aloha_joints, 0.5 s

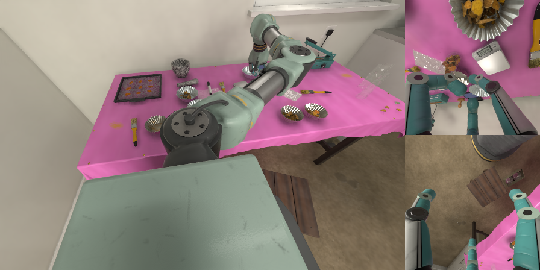R joints 113 8 -97 75 -105 114 118, 522 3 257, 0 0 -100, 0 100 0, 142, tips 0 -82 147, 71 41 147, -71 41 147. L joints 92 28 84 60 77 99 61, 455 742 143, 28 20 -94, -96 3 -28, 10, tips 0 0 147, 16 -9 108, -17 -9 109. Torso joints 254. Camera 39 76 532, 10 60 -79, 99 -17 0
[1.609, 0.494, 1.470, 1.052, 1.337, 1.734, 1.059, 0.07, 0.000, 0.000, 0.147, 0.016, -0.009, 0.108, -0.017, -0.009, 0.109, 1.975, 0.146, -1.686, 1.307, -1.829, 1.987, 2.063, 1.00, 0.000, -0.082, 0.147, 0.071, 0.041, 0.147, -0.071, 0.041, 0.147, 0.254]

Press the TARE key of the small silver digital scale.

[1.705, 0.393, 1.445, 1.282, 1.211, 1.819, 0.892, 0.07, 0.000, 0.001, 0.148, 0.017, -0.010, 0.109, -0.017, -0.009, 0.108, 1.974, 0.145, -1.686, 1.305, -1.830, 1.987, 2.064, 1.00, 0.000, -0.082, 0.147, 0.071, 0.041, 0.147, -0.071, 0.041, 0.147, 0.254]
